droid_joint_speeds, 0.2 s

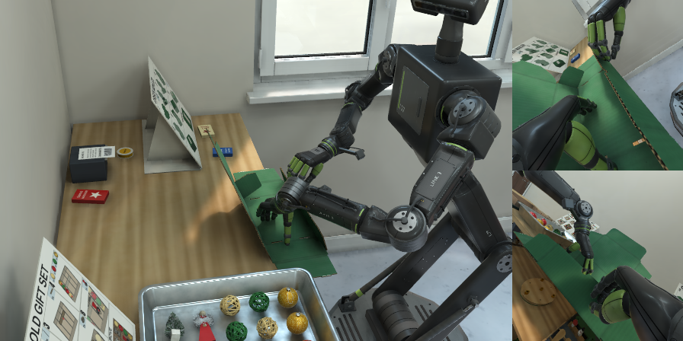R joints 4 50 -53 130 152 36 -115, 372 -86 857, 48 28 -83, 71 42 56, 5, tips 15 37 124, 21 57 125, 4 57 126, -13 55 121, -28 59 109. L joints 46 31 -60 87 77 -60 -42, 469 61 815, 2 -2 -100, -16 99 -2, 96, tips 15 12 122, 21 -107 124, 4 -108 125, -13 -108 121, -28 -105 101. Torso joints 442. Base. Camera 806 1357 1791, -17 -85 -51, -98 19 2

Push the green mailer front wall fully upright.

[0.17, -0.05, -0.04, -0.13, 0.12, -0.04, -0.03, 0.95, 0.000, 0.000, 0.000, 0.000, 0.000, 0.000, 0.000, 0.000, 0.000, 0.001, 0.007, 0.001, 0.000, 0.000, 0.000, 0.00, 0.00, 0.00, 0.00, 0.00, 0.00, 0.00, 0.07, 0.000, 0.000, 0.000, 0.000, 0.000, 0.000, 0.000, 0.006, 0.001, 0.000, 0.000, 0.000, 0.000, 0.000, 0.000, 0.000, 0.000, 0.000, 0.00]
